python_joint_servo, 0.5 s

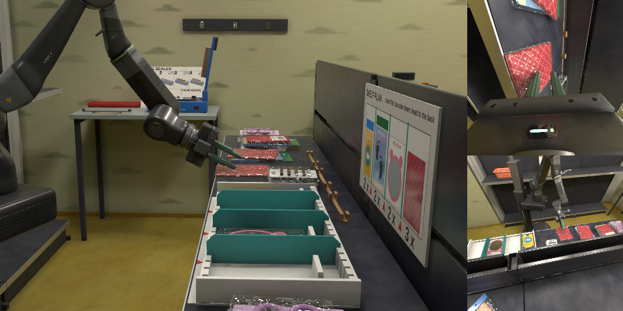R joints 44 49 94 42 -31 63, 423 -518 29, 36 -81 -46, 18 -42 89, 21. Torso joints 479. Base. Camera -819 -1061 342, 89 39 -22, 40 -92 0
arm.servo_j([0.762, 0.855, 1.637, 0.726, -0.535, 1.104])
arm.gripper.move(0.021)
torso.move(0.479)
base.move(0.000, 0.000, 0.000)

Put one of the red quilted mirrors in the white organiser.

arm.servo_j([0.744, 0.838, 1.692, 0.715, -0.568, 1.135])
arm.gripper.move(0.022)
